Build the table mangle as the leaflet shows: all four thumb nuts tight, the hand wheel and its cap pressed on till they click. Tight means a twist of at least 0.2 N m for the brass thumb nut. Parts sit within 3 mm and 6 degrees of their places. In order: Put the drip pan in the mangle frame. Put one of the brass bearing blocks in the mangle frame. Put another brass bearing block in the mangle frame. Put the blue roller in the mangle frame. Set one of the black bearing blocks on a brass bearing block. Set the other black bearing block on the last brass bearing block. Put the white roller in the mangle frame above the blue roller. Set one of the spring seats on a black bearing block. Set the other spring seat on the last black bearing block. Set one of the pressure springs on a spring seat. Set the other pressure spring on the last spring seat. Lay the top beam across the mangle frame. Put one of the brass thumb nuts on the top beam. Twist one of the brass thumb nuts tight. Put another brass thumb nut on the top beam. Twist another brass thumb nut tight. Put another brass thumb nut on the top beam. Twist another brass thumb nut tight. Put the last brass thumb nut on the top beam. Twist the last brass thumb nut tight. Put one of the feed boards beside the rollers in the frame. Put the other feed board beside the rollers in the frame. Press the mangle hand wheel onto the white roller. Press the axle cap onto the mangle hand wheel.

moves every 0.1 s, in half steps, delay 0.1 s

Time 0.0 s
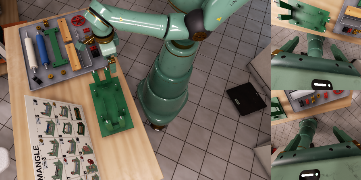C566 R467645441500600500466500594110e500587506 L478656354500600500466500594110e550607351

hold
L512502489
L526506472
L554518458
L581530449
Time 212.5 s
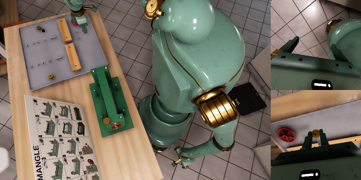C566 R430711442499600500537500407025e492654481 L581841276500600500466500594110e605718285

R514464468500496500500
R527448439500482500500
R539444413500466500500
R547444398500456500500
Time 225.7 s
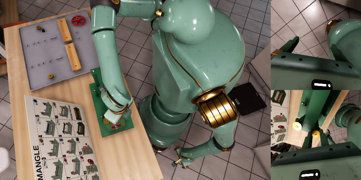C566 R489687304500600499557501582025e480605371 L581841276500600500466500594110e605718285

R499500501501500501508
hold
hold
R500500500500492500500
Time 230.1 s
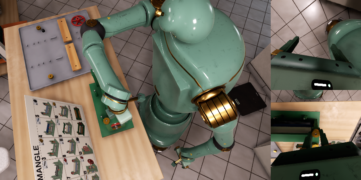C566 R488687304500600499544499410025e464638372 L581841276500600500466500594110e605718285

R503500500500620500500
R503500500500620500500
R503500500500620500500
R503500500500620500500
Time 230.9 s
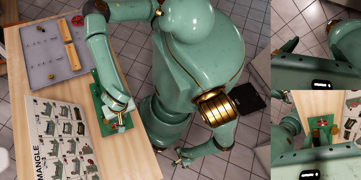C566 R488687304500600500404500471025e471616372 L581841276500600500466500594110e605718285

R500500500499620501500e510486499
R500500500499620501500e503496500
R500500500500620500500e500500500
R500500500500620500500e500500500
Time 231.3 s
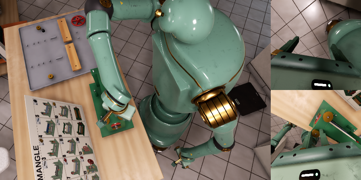C566 R489687304500600500416500554025e474612372 L581841276500600500466500594110e605718285

R499500499500618500500e500502497
R499500499499620501500e500500500
R500500500499620501500e508488500
R499500501500620500500
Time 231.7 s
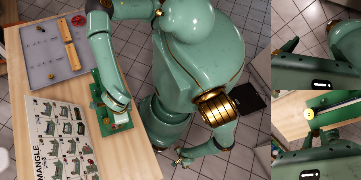C566 R489687304500600500486500599025e474612372 L581841276500600500466500594110e605718285

R499500501500620500500
R499500501499612501500
R499500501499572501500
hold
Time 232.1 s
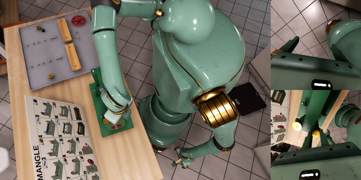C566 R489687304500600499562500578025e480605371 L581841276500600500466500594110e605718285

hold
hold
R499500501501500501515
R499500501501500501508
hold
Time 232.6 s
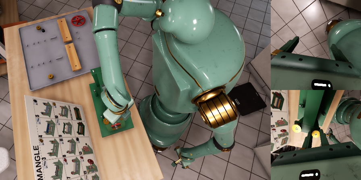C566 R489687304500600500567500575027e482604370 L581841276500600500466500594110e605718285

hold
R501500501500474500500
R501500501500428500500
R500500500500396500500
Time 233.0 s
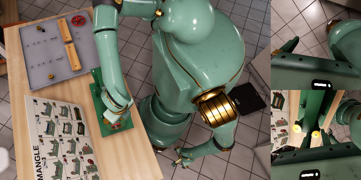C566 R488687304500600500562500579033e481604370 L581841276500600500466500594110e605718285

R500500500500384500500
R500498500500384500500
R500498500500382500500
R500500500500382500500
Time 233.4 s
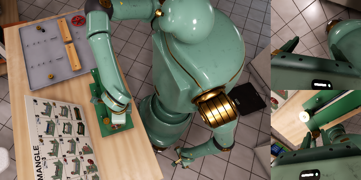C566 R488687304499600500488500599033e473613372 L581841276500600500466500594110e605718285

R501502501500384500500
R503500500500384500500
R503500500501384501500
R500500500501384501500
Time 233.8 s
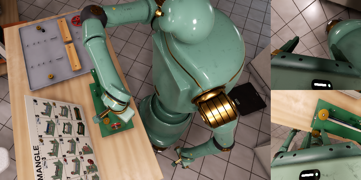C566 R488687304500600499417500556033e467624373 L581841276500600500466500594110e605718285

R500500500503382500500
R500500500500382500500
R503500500500384500500
R501500501501384501500
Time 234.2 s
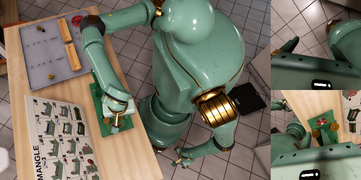C566 R488687304500600500401500485033e464634372 L581841276500600500466500594110e605718285

R500500500501384501500
R500500500500382500500e500554492
R501500501500384500500
R501500501500384500500
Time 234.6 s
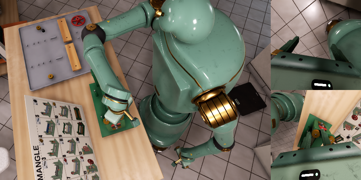C566 R488687304500600499454499411033e463644371 L581841276500600500466500594110e605718285

R503500500501384501500
R501500499501384501500
R500500500500382500500e503518494
R500500500500382500500e500504500
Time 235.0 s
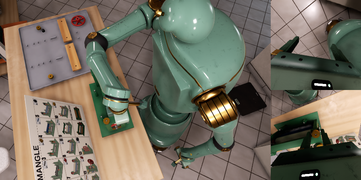C566 R488687304500600500536500407033e465653369 L581841276500600500466500594110e605718285

R501498501499384501500e499498501
R501498501500384500500e500498500
R500500500500384500500e500500500
R500500500500408500467
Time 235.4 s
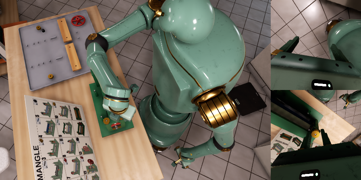C566 R489687304500600500594500465033e465653369 L581841276500600500466500594110e605718285

R501500501500452500500
hold
hold
R501500501500526500500
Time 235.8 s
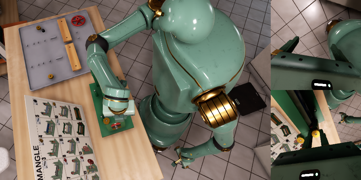C566 R488687304500600499600500506025e465654369 L581841276500600500466500594110e605718285

R501500501500572500500
R501500501500606500500
R501500501500618500500
R501500501500620500500
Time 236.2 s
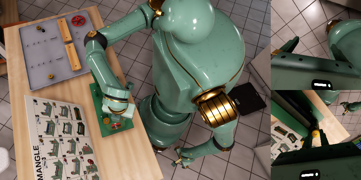C566 R488687304499600499594500465025e464649370 L581841276500600500466500594110e605718285

R503500503500620500500e500452506
R503500503500622500500
R504500502500622500500
R503500500499620499500
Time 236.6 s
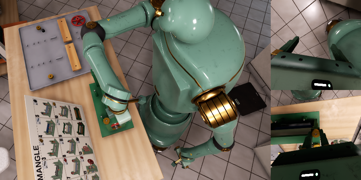C566 R488687304499600499545500411025e464639372 L581841276500600500466500594110e605718285

R503500500499620499500
R503500500500620500500
R503500500500618500500
R503500500500618500500
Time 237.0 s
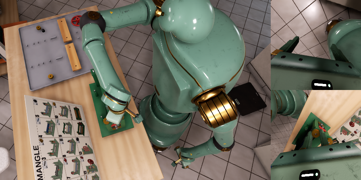C566 R488687304499600499452499412025e466628373 L581841276500600500466500594110e605718285

R503500500500618500500
R501500499500618500500
R501500499500618500500
R500500500499618501500e526460498
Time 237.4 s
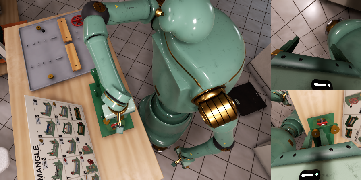C566 R488687304500600500402499478025e470617372 L581841276500600500466500594110e605718285

R500500500499618501500e514478500
R500500500499618501500e508488500
R500500500499618501500e503496500
R500500500499618501500e501498499
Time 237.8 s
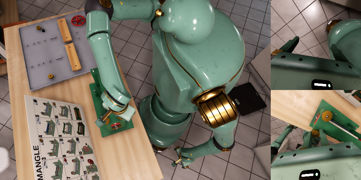C566 R489687304500600500419500559025e474612372 L581841276500600500466500594110e605718285

R500500500500618500500e497504500
R500500500500618500500e503496500
R499500501500618500500
R499500501500618500500
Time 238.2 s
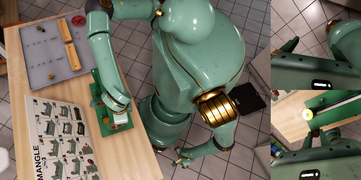C566 R489687304500600500492500600025e474611372 L581841276500600500466500594110e605718285

R499500501499620501500
R499500501499592501500
R499500501499548501500
hold
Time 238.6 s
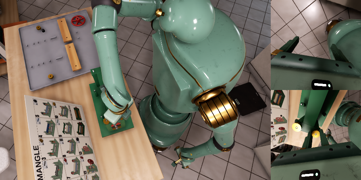C566 R489687304500600499565500576025e481604370 L581841276500600500466500594110e605718285

hold
R499500501501498501514
R499500501501498501508
hold
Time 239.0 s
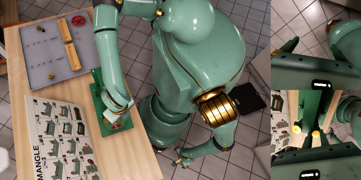C566 R489687304500600500570500572037e482603370 L581841276500600500466500594110e605718285

hold
R501498501500492500500
R501498501500452500500
R500500500500408500500
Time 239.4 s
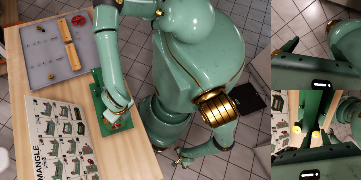C566 R488687304500600500568500573033e482603370 L581841276500600500466500594110e605718285

R500500500500384500500
R500500500500380500500
R501500501500378500500
R500500500500378500500
